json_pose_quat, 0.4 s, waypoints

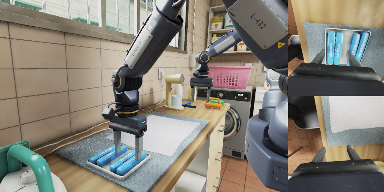R 409 -273 125, 0 0 -100, 100 0 0, 70. L 489 292 42, 0 0 -100, 100 -4 0, 70. Base. Camera 187 697 305, 51 -84 -17, -86 -52 1
{"right": {"position": [0.409, -0.273, 0.125], "rotation": [0.000, 0.709, 0.706, 0.001], "gripper": 0.070}, "left": {"position": [0.489, 0.292, 0.042], "rotation": [0.001, 0.720, 0.694, -0.001], "gripper": 0.070}, "base": [0.000, 0.000, 0.000]}

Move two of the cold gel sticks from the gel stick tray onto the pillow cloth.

{"left": {"position": [0.483, 0.293, 0.028], "rotation": [0.001, 0.720, 0.694, -0.002], "gripper": 0.044}}
